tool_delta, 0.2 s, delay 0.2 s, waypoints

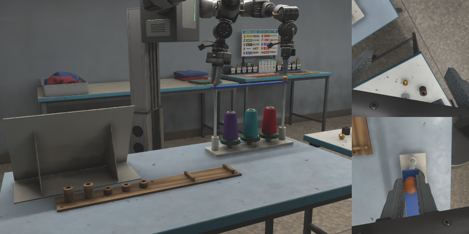R 161 167 1397, -15 99 -8, -51 0 86, 18. L 571 162 1764, 0 100 0, 35 0 94, 110. Camera 485, 0 22 98, 100 2 0

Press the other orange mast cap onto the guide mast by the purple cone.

R499501505500500500482 L500500500500500499500
